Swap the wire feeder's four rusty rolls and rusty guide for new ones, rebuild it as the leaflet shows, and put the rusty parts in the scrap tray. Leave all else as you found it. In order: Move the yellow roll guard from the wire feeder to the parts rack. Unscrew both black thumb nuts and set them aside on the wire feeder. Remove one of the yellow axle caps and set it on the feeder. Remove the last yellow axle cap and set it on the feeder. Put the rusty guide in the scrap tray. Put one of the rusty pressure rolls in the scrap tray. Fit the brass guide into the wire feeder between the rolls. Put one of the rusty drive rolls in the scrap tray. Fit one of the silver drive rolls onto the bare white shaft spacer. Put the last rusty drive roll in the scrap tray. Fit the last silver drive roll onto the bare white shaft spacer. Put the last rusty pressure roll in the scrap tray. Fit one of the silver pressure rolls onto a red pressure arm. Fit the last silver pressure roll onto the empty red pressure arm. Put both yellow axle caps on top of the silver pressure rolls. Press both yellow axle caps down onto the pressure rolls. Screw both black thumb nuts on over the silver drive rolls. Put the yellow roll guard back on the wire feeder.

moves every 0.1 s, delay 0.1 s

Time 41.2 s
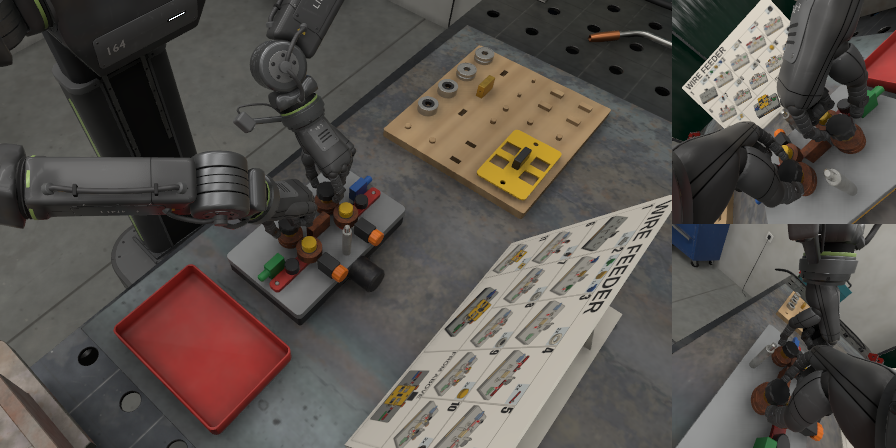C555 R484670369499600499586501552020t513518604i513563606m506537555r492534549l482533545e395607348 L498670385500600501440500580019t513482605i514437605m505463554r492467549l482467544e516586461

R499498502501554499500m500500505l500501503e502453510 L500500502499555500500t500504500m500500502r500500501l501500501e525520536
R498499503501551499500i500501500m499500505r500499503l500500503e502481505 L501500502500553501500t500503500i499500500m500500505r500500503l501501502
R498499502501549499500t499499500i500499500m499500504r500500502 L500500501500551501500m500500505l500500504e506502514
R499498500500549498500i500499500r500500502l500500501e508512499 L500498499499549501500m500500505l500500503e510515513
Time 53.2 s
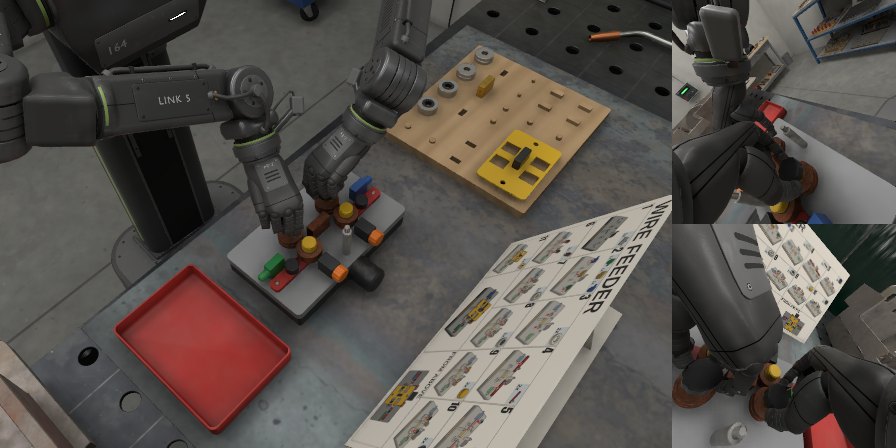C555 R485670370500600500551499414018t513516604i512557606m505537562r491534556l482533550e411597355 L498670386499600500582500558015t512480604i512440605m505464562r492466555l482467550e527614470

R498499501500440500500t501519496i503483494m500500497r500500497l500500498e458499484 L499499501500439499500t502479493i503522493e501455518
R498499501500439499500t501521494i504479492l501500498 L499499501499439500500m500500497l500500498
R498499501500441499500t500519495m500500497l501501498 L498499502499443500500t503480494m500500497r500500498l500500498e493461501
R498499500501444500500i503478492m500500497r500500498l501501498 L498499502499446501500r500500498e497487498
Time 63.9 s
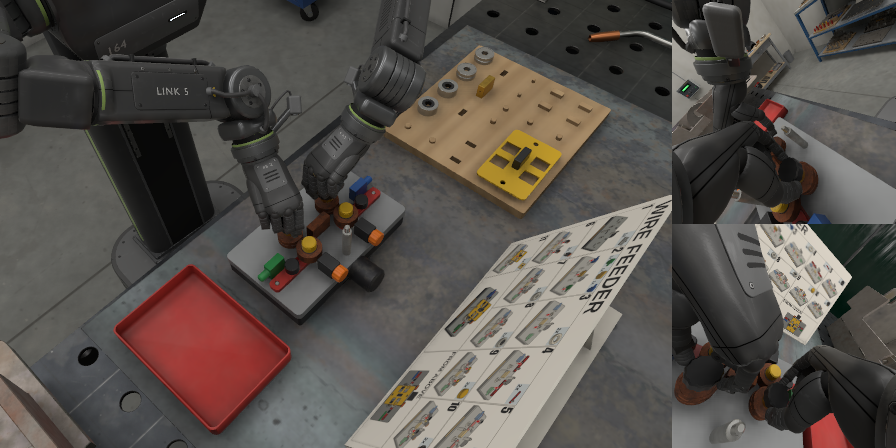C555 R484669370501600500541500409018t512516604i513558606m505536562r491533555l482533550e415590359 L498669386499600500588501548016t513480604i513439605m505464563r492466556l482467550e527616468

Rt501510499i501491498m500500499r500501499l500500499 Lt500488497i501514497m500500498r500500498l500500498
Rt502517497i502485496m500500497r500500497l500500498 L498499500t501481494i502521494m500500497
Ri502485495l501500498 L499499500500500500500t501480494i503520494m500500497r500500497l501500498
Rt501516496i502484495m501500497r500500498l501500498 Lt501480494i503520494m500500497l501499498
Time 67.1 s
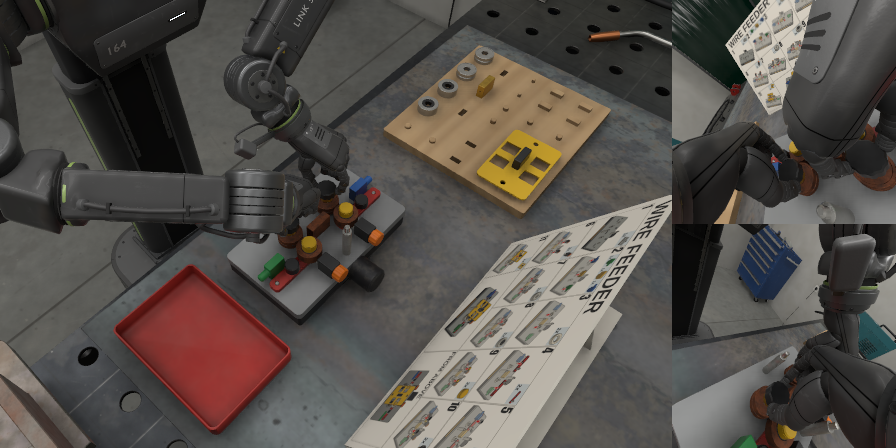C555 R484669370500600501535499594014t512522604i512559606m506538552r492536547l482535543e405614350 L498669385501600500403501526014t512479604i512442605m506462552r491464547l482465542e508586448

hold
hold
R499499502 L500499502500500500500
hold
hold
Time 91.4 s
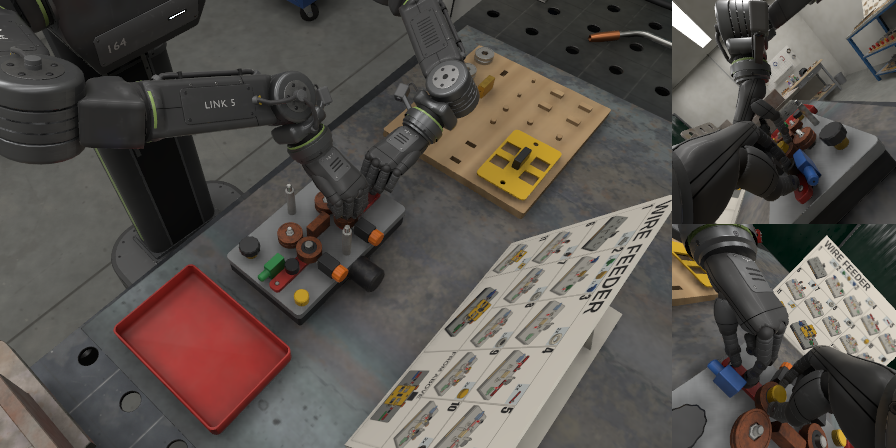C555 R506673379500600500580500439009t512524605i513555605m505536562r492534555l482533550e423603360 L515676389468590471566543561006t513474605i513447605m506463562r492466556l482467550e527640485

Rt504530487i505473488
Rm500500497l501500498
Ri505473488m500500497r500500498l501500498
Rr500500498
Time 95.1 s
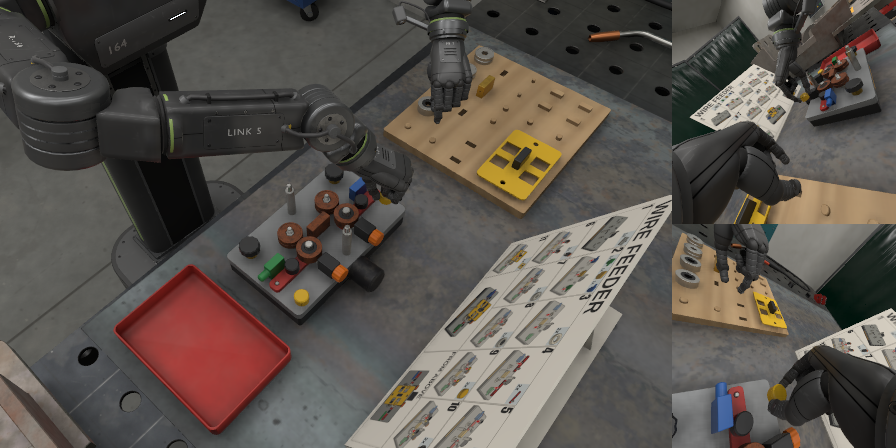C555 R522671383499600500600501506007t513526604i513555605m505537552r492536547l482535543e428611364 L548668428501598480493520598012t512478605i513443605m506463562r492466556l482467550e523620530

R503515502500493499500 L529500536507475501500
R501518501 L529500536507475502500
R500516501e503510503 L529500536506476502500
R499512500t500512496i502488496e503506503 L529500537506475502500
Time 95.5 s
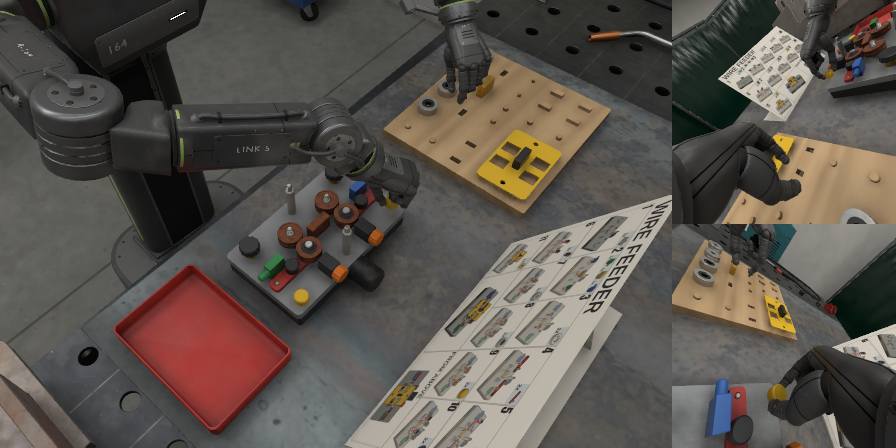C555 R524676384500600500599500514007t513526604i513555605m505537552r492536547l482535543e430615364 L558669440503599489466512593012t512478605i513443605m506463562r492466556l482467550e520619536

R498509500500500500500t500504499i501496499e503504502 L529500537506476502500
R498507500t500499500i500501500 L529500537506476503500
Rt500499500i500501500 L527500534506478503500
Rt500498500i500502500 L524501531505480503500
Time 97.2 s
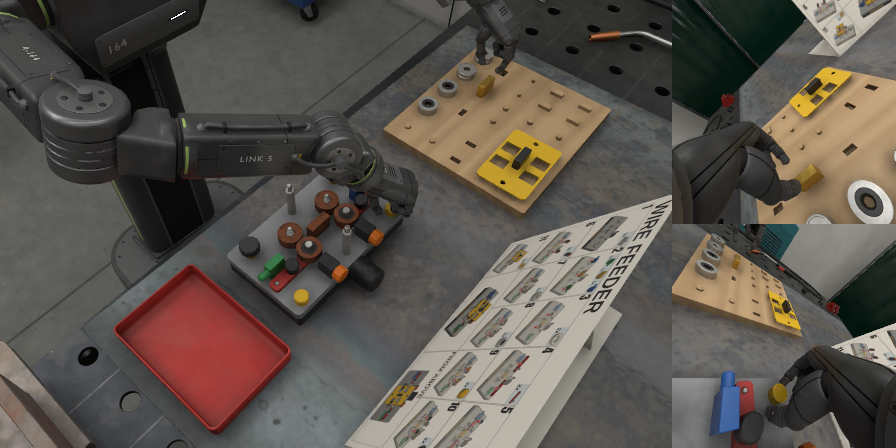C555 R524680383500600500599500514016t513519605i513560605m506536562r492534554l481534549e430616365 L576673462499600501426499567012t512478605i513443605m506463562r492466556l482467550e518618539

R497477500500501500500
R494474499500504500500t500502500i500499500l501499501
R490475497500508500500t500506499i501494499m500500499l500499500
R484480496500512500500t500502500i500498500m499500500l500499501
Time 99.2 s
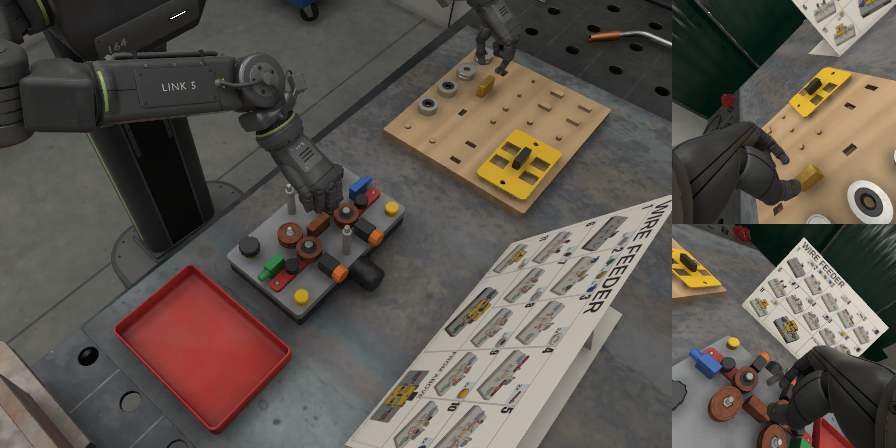C555 R495664375501600500575499434012t513522604i513557605m505536562r492534555l482533550e413595357 L576673462499600501426499567012t512478605i513443605m506463562r492466556l482467550e518618539

hold
R498502500
hold
hold
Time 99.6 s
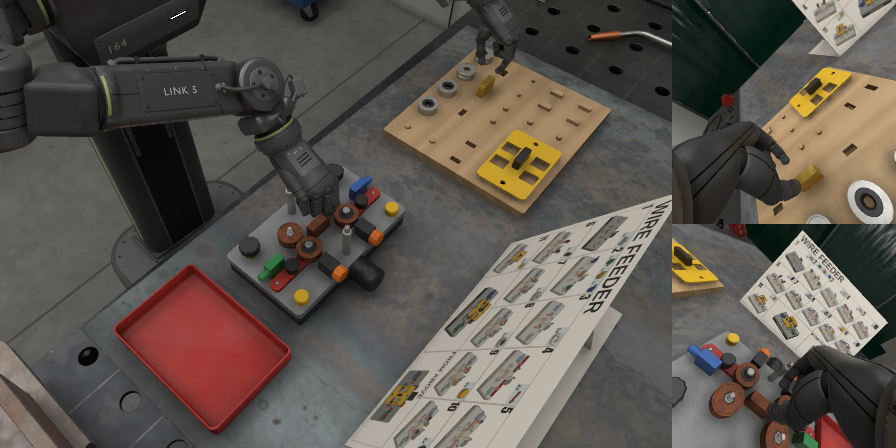C555 R495666375500600500575499433012t513522604i513557605m505536562r492534555l482533550e413596357 L576673462499600501426499567012t512478605i513443605m506463562r492466556l482467550e518618539

hold
R499503500
R499507500
R499514500501500501500
R498519500e506509501
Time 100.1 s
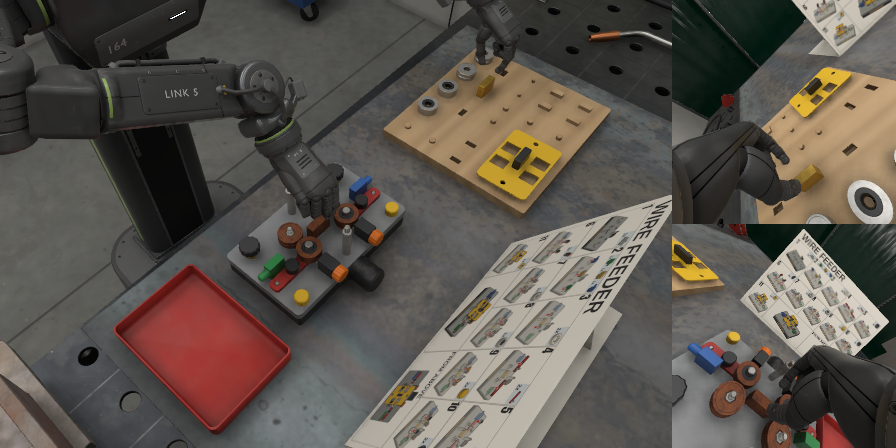C555 R495668375500600500575500433012t513522604i513557605m505536562r492534555l482533550e414597357 L576673462499600501426499567012t512478605i513443605m506463562r492466556l482467550e518618539

R498522500
R499521500t500502500i500498500
R499517500t500504500i500496500
R499512500t500504500i500496500
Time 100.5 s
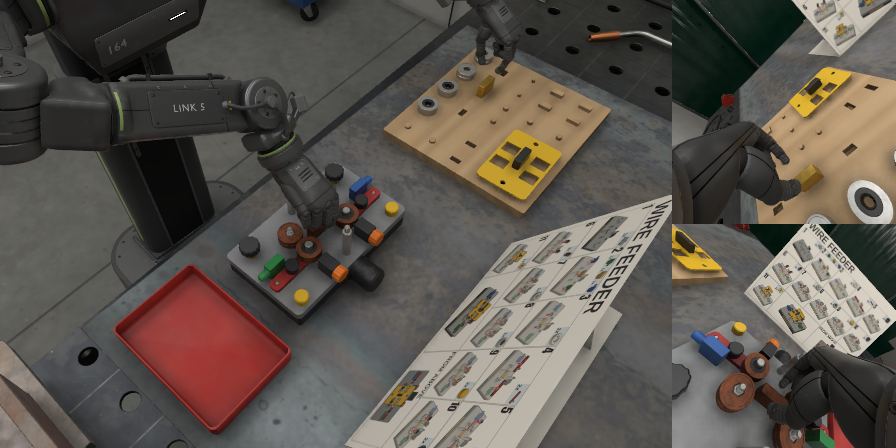C555 R495675375499600501575501433010t513524604i513556605m505536562r492534555l482533550e416600357 L576673462499600501426499567012t512478605i513443605m506463562r492466556l482467550e518618539

Rt499504500i500496500
R498503501t500503500i501496500
Rt500503500i501495500
Rt500498500i500495500
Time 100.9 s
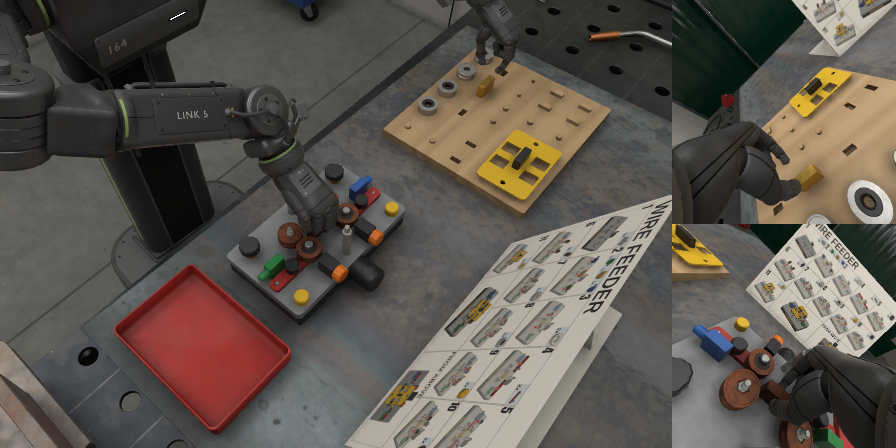C555 R495677375499600501575501433004t513527604i513552606m505536562r492534555l482533550e416601357 L576673462499600501426499567012t512478605i513443605m506463562r492466556l482467550e518618539

Rt500502499i500497499
Rt501508498i501493497m500500498r500500498l501500498
Rt501514496i502489496m500500497
Ri502489496r500500497
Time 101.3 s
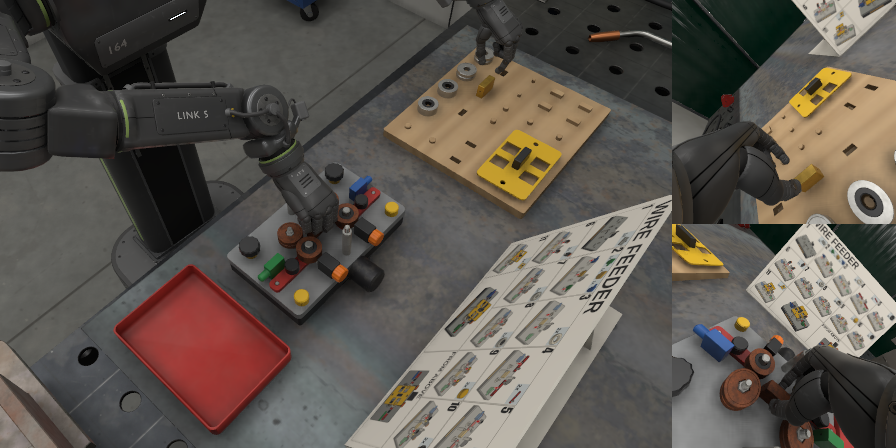C555 R495677375499600501575501433003t513528604i513550605m505537561r492534554l482533549e416601357 L576673462499600501426499567012t512478605i513443605m506463562r492466556l482467550e518618539

R499496500i502488496m500500497l500500498
R499492500r500500498
R499486500m500500497r500500498l500500498
R498480500r500500498l501500498
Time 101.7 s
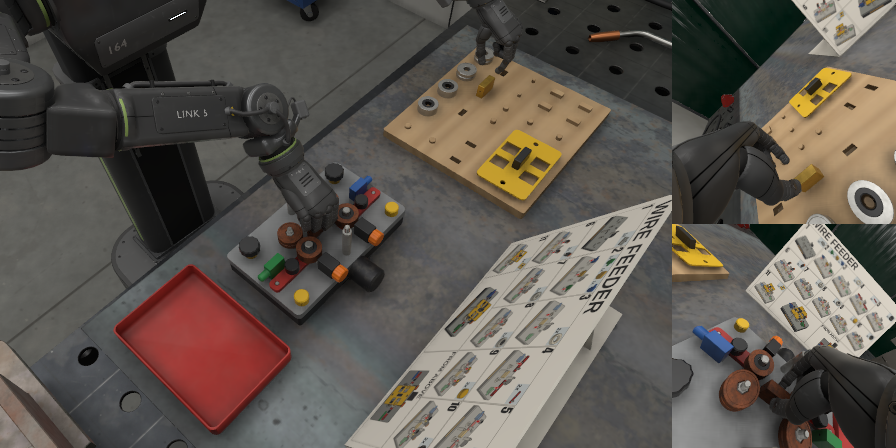C555 R495675375499600501575501433002t512528604i514550605m505537558r492534551l482533547e416601357 L576673462499600501426499567012t512478605i513443605m506463562r492466556l482467550e518618539

R498475499
R497469498m500500498r500500498l500500498e493482501
R495470491500498500500e487482498
R490474479500495500500e478486493
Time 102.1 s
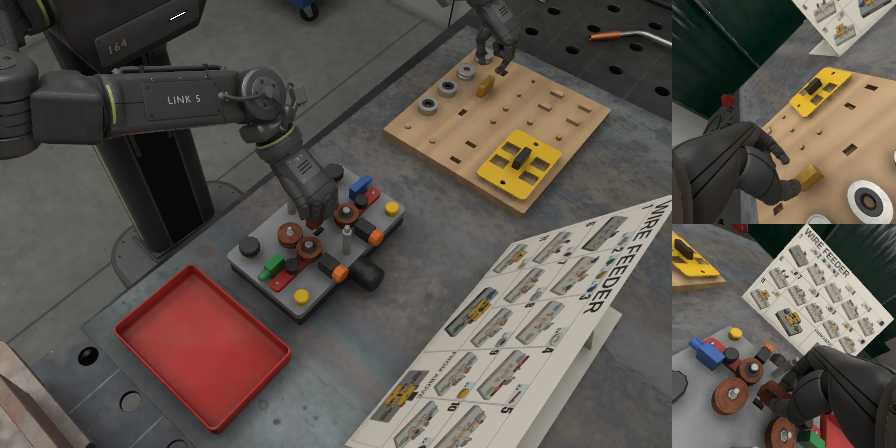C555 R495666374500600501575501434002t512528604i514550605m505537556r492534549l482533545e413596356 L576673462499600501426499567012t512478605i513443605m506463562r492466556l482467550e518618539

R484484464500491500500m500500498r500501499l500501499e466495486
R479493450500487500500e457502482
R475501440500485499500e453509481
R473507435500484499500t502511497m500501499r499501499l500501499e453511483
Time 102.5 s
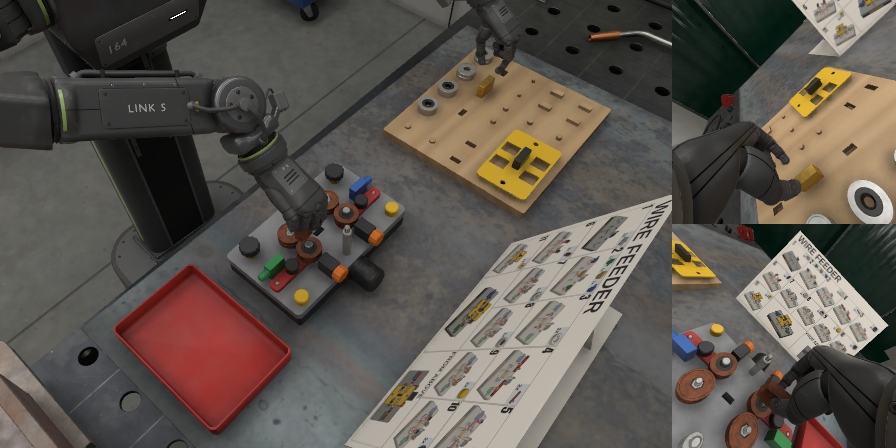C555 R489663360499600501582501443002t512528604i514550605m505537554r492534548l482534544e400595352 L576673462499600501426499567012t512478605i513443605m506463562r492466556l482467550e518618539

R472513434499484499500
R473516435499484499500 L499499500
R474519438499484499500
R476520443499486499500
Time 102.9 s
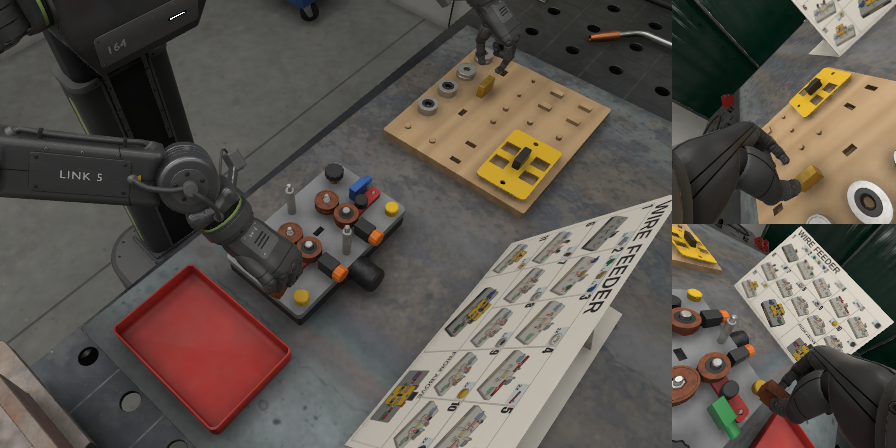C555 R481668339500600500591500459003t513528604i514550605m505538553r491535547l482535543e387600347 L576673462499600501426499567012t512478605i513443605m506463562r492466556l482467550e518618539

R480522453499488499500
R485526466499492500500
R490528479500495500500e501516498
R495526490
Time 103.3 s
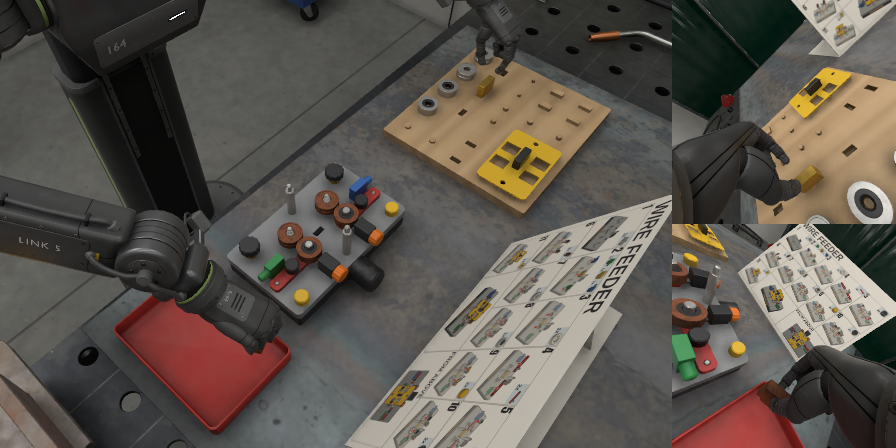C555 R475676326500600500595500470003t513528604i514550605m505538553r491535547l482535543e383607346 L576673461499600501426499567012t512478605i513443605m506463562r492466556l482467550e518618539

R497521497
R498515500
R499511501t501506498i501494498
R499508501t500501500i500499500
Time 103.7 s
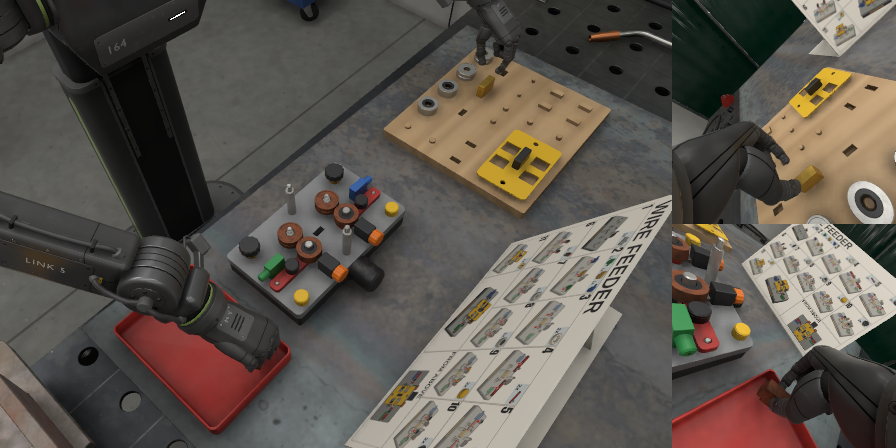C555 R475683325500600500596500471003t513528604i514550605m505538553r491535547l482535543e384610346 L576673462499600501426499567012t512478605i513443605m506463562r492466556l482467550e518618539

R499505500t500499500i500501500
Rt500498500i500502500
Rt500498500i500502500
Rt500497500i500503500
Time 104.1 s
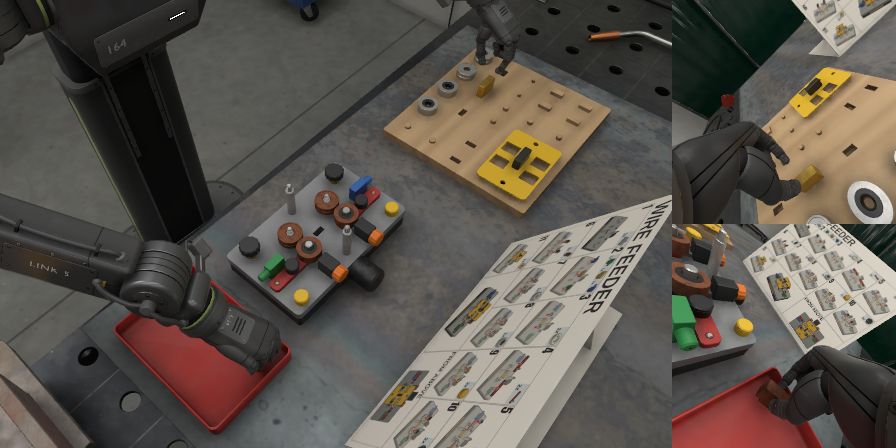C555 R475684325500600500596500470007t513526605i514552605m505538553r491535547l482535543e385610346 L576673462499600501426499567012t512478605i513443605m506463562r492466556l482467550e518618539

R499500501
Rm500500502r500500501l500500501
R499500501i499501500m500499505r500499503l500498502
Rm500498506l501497503
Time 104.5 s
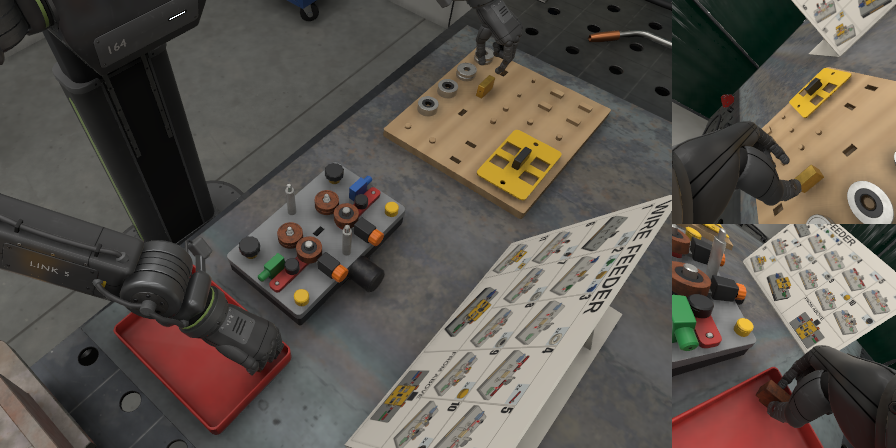C555 R475684325500600500596500470010t513524605i513555606m505537555r491535548l481535544e385611346 L576673462499600501426499567012t512478605i513443605m506463562r492466556l482467550e518618539

Rm500499505r500499506l500499503
R498497500m500501503l501500503
R498493500m500501503l501500502
R500485503500499500500m500500502r500500502l501499502
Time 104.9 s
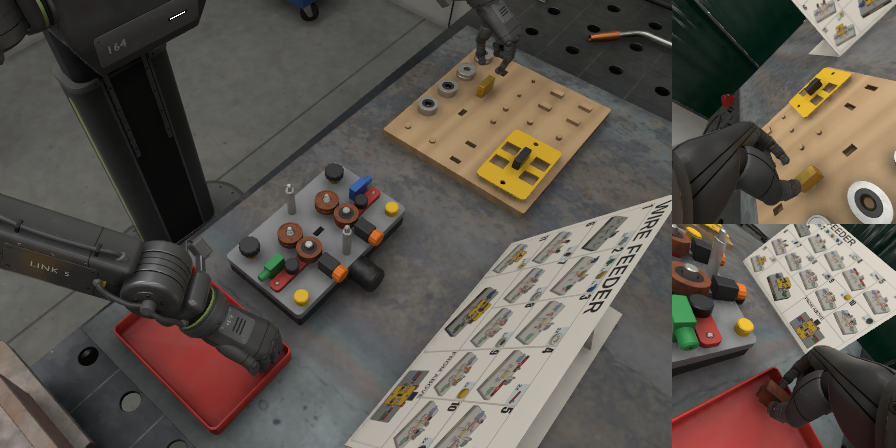C555 R475684325500600500596500470010t513524605i513555606m505537560r491534554l482533548e385610346 L576673462499600501426499567012t512478605i513443605m506463562r492466556l482467550e518618539

R503476507500498500500m500500502l500500501
R508469517500495500500t500495500i500505500l500500501
R515467530500492500500t500489500i500511500l500500501
R522468542500488500500t500487500i500513500l500500501e514483504
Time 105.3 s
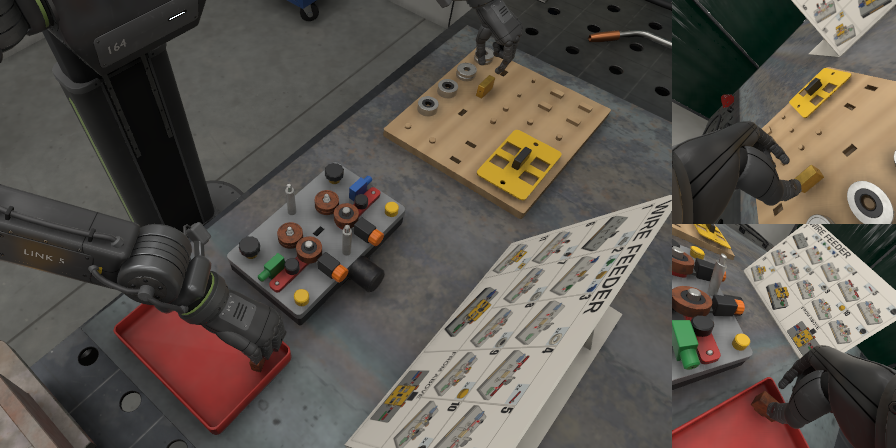C555 R477675329500600500597500475017t513519605i513560606m505537562r491534555l482533549e384607346 L576673462499600501426499567012t512478605i513443605m506463562r492466556l482467550e518618539

R527470550500486500500e521483505
R529472555500485500500e524485506
R529474556500485500500e527487507
R529476557500485500500e528489508
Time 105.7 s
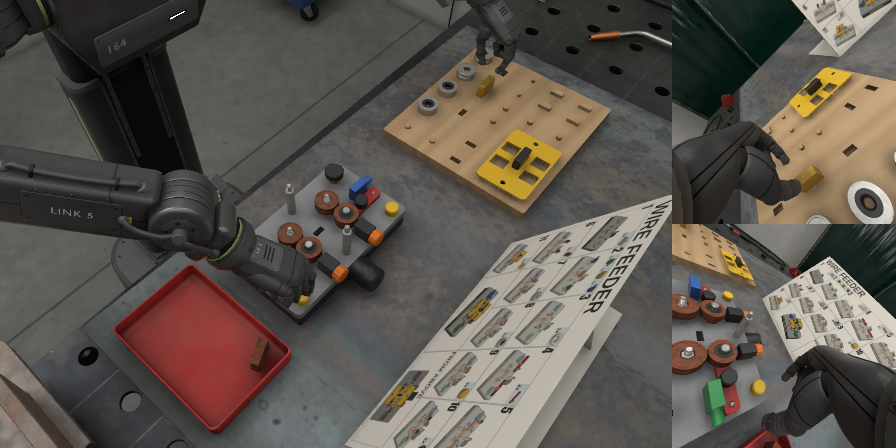C555 R487666346500600500600500490030t513510605i513569606m505537562r491534555l482533550e391601348 L576673462499600501426499567012t512478605i513443605m506463562r492466556l482467550e518618539

R530479558500485500500e532490510
R530484558500484499500e534494511
R530489557500484499500e537496513
R528495553500485499500
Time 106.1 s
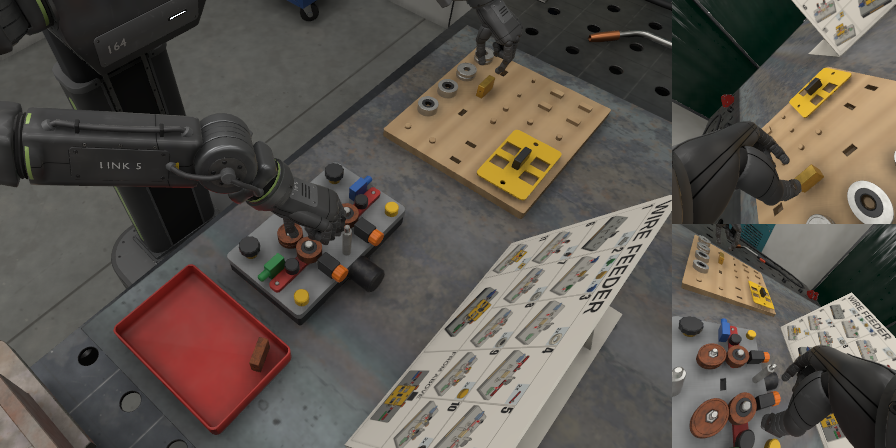C555 R497660364500600499600500508030t513510605i513569606m505537562r491534555l482533550e402598351 L576673462499600501426499567012t512478605i513443605m506463562r492466556l482467550e518618539

R524501547501487500500
R518508537501490500500
R512515524
R506518514500497499500
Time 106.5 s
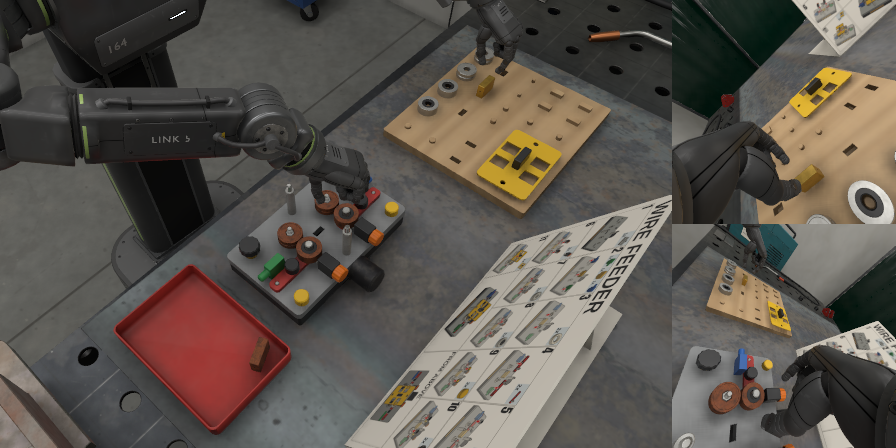C555 R505662377500600500598500520030t513510605i513569606m505537562r491534555l482533550e412600354 L576673462499600501426499567012t512478605i513443605m506463562r492466556l482467550e518618539

R502516506
R499511502500499499500
hold
hold
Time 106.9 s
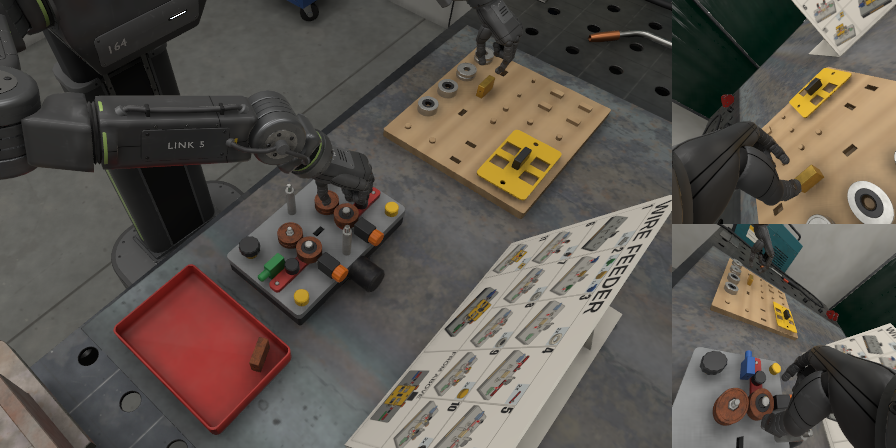C555 R506667379500600500598500521030t513510605i513569606m505537562r491534555l482533550e413603355 L576673462499600501426499567012t512478605i513443605m506463562r492466556l482467550e518618539

hold
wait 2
R499503500 L499502500
R499507500 L499507500
R499514500 L499513499
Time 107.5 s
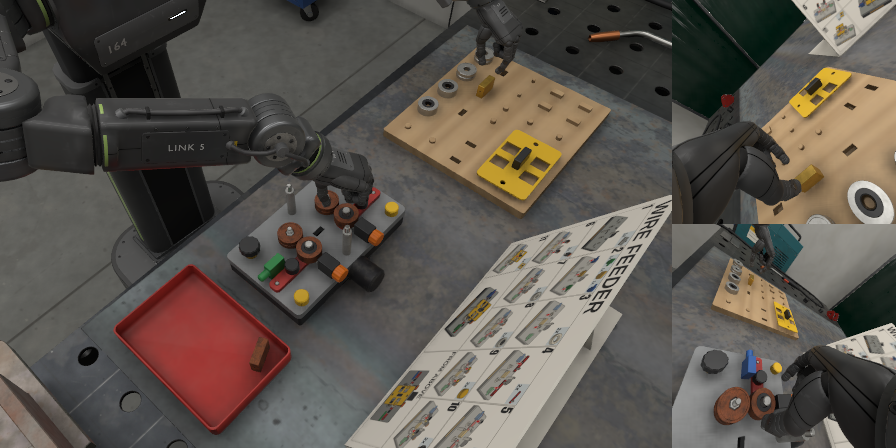C555 R506668379501600500598500522030t513510605i513569606m505537562r491534555l482533550e413603355 L576674462499600501426499567012t512478605i513443605m506463562r492466556l482467550e518618539

R499519500500500501500e506508502 L499519499499501500500
R499521500e506509502 L499521499
R499521500t500504500i500497500e506509502 L498521500t500496500i499503500
R499516500t500506500i500495500 L498516500t500494500i500505500
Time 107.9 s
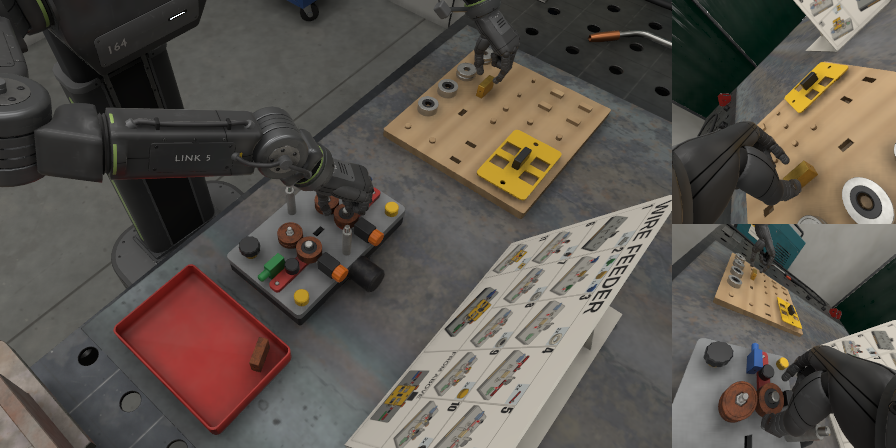C555 R506674379500600500598500522030t513510605i513569606m505537562r491534555l482533550e415606355 L576680461499600500426499567012t512478605i513444606m506463562r492466556l482467550e518620538

R498512500t500506500 L498511500500500499500i500505500
Rt500505500i500495500 Lt500495500i501506500
Rt500504500i500495500 Lt500495500i501506500
Rt500500499i500499500 L499500500t500498500i500502500
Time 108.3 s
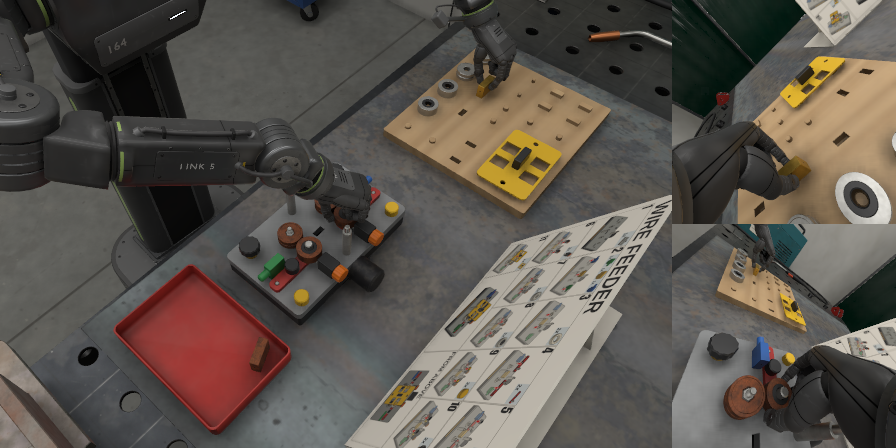C555 R506677379500600500598500522022t513515605i513564606m505537562r491534555l482533550e415607355 L576683461500600500426500567004t512472605i513449606m506463562r492466556l482467550e519620538

Rt500505499i500494499m500500499 Lt501495498i501506498m500500499r500500499l500500499
Rt501510498i501489498m500500497r500500498l501500498 Lt501490496i502511495m500500497r500500497l500500498
Rt501513498i501487497 Lt501487495i502514494l501500498
Rm500500497r500500497 Lm500500497r500500497l501500498
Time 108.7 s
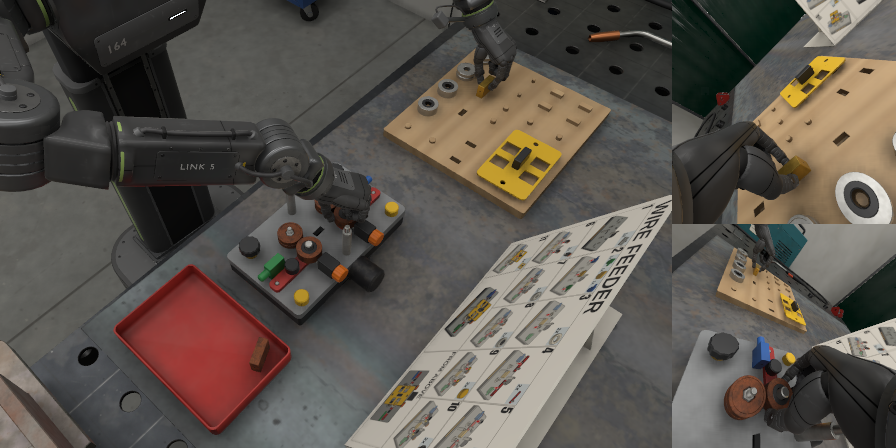C555 R506677379500600500598500522021t513516604i513562605m505537560r491534554l482533548e415607355 L576684461500600500426500567002t513472604i513450605m506463560r492466554l482467549e519620538

Rt501513498i501487498m500500497l501500498 Li502512496m500500497r500500498l501499498
R498497500r500500498 L498496500r500500498
R499492500m500500497r500500498l500500498 L498492500m500500497r500500498l500500498
R499486500i502487497r500500498l500500498 L499486500
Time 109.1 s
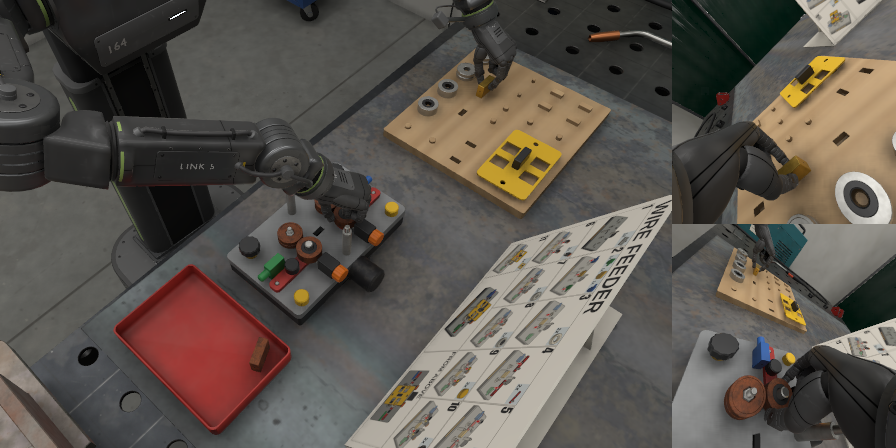C555 R506677379499600500598501522021t513516604i512562606m505537557r492534551l483533546e415607355 L576683461500600500426500567002t512471604i513450605m506463557r492466551l483466546e519620538

R499480500 L499482500m500500498r500500498l500500498
R498475500m500500498r500500498l500501498 L496481497t502488496m500500498r500500498
R498472500 L491483492
R497469499 L483485483m500500498r500499498l500499498
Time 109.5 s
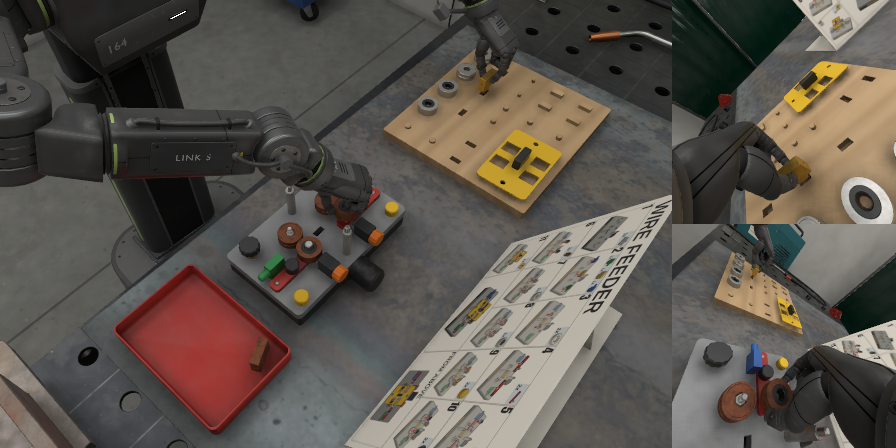C555 R506670379500600500598500521021t513516604i512562605m505537554r492533549l482534544e414604355 L575678460500600500426500567002t513471604i513450605m506463554r492467549l482466545e518619539

R496467497m500501499r500501499l500501499e493484500 L474487473
R490470489500502500500 L464488463
R482478477500504500500 L457488455e513500481
R473488464500506500500 L453488450m500499499r499499499
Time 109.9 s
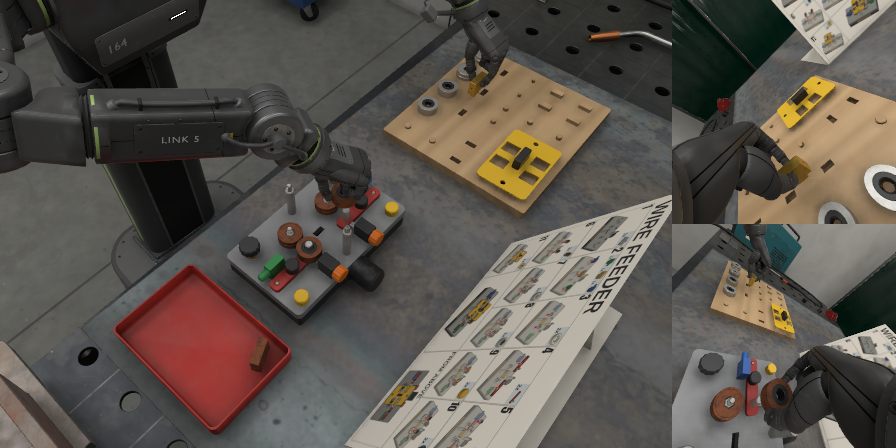C555 R504661376500600500598500520021t513516604i512562605m505538553r492534548l482535543e410599354 L566674450500600500426500567002t513471604i513450605m506463553r492466548l482465543e520620536

R466496454500507500500r500501499 L451487448
R462504448500508500500 L451487447
R460510445500509500500e458510486 L451487447
R459515444500509500500e459512488 L451487448e518502453
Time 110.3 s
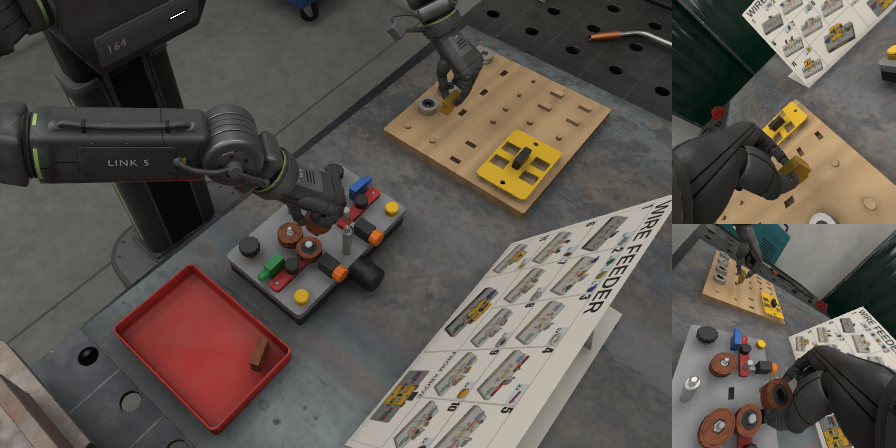C555 R492661360500600500599500511021t513516605i512562605m505538553r492535548l482535543e397601349 L550671433500600500426500567003t513471604i513450605m506462552r491465547l482465543e526620525

R458518443500509500500e460513490 L451488448e518500448
R457519442500509500500e461515492 L451488448e515498443
R456520442500509500500e463516494 L450488448e512491438
R457520442500509500500e465517496 L450488448e510481434
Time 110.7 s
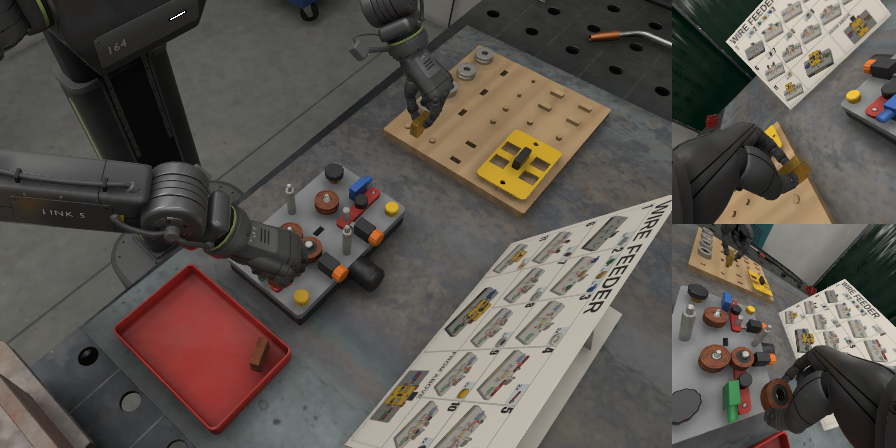C555 R479667342500600500600500501021t513516605i512562605m505538553r492535548l482535543e383605346 L534667417500600500426500567003t513471604i513450605m506462552r491465547l482465543e531620508

R458520443499509500500e470517497 L451488448e504470432
R461520447499509500500e475517499 L451489448e498462428
R465520453499508500500e481516499 L452490449e490459426
R473524464500506500500e489515500 L452492449e483457427
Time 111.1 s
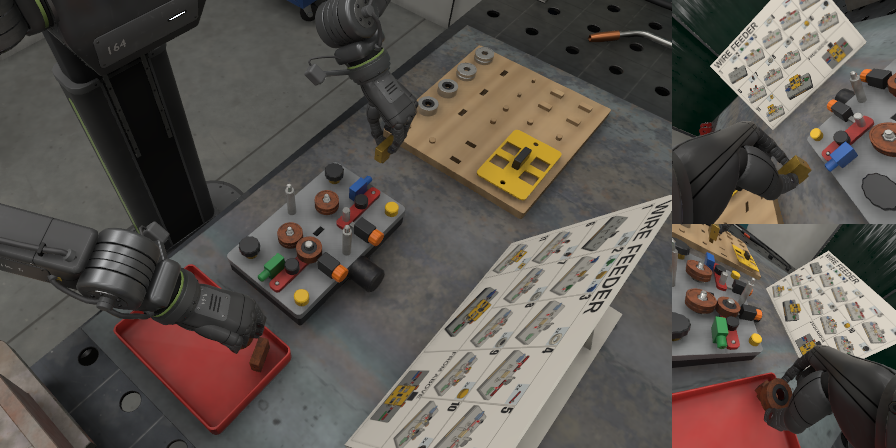C555 R466674324501600500600499491021t513516605i512562605m505538553r492535548l482535543e374611346 L518664399500600500426500567003t513471604i513450605m506462552r491465547l482465543e531609485

R481528476 L452493450e475456429
R489530487500502500500 L454494452e468459432
R495528495 L458495456499499500500e464464438
R498523500 L464497462e466474449
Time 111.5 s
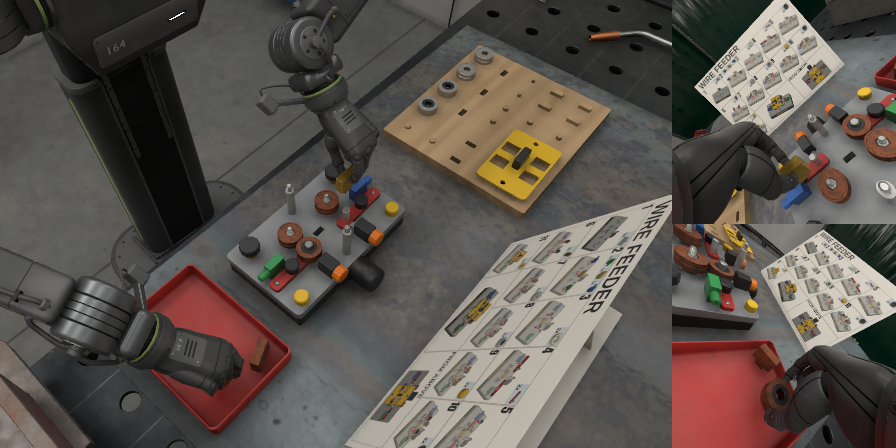C555 R461684317500600501599500488021t513516605i512562605m505538553r492535548l482535543e373616346 L503663383500600501426499567003t513471604i513450605m506462552r491465547l482465543e521596463

R500516502 L471501470e473488460
R500511502t500507499i501494499 L479505480
R500508502t499500500i500499500 L488508489
R500506502t500499500i500501500 L495508496
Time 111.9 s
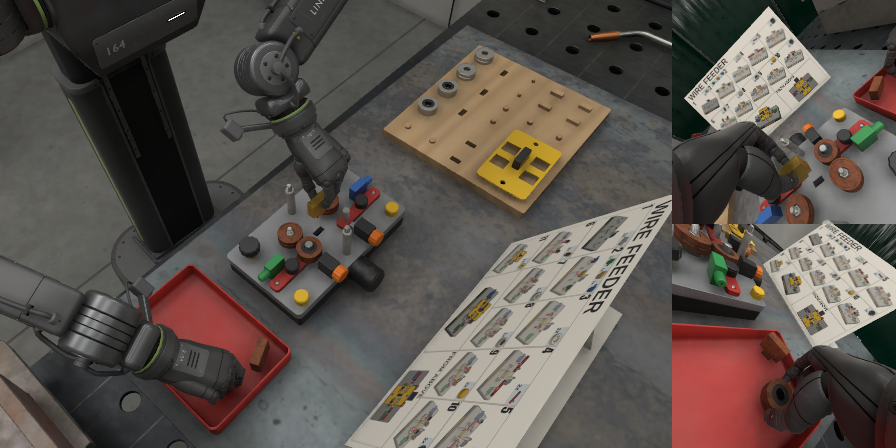C555 R461689317501600501599500488022t512515605i513563605m505538553r492535548l482535543e374618346 L495664375500600500425500567003t513471604i513450605m506462552r491465547l482465543e514593452

Rt500498500i500501500
Rt500498500i500502500
Rt500498500i500503500
Rt500496500i500504500m500499503r500499502l500500502
Rt500497500m500500505r500499505l500499503
